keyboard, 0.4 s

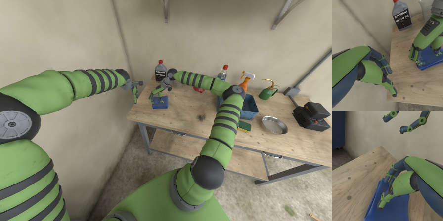R -58 604 635, 4 100 0, -100 4 -2, 53, tips 15 7 146, 23 75 144, 6 75 144. L -205 499 558, 0 100 0, 13 0 -99, 41, tips 15 -13 147, 23 -69 144, 6 -69 144. Camera 670, 0 74 67, 100 0 0

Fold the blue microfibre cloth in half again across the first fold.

R> d55 r59 s15 x2 thumb 0 2 0 middle 0 -1 0
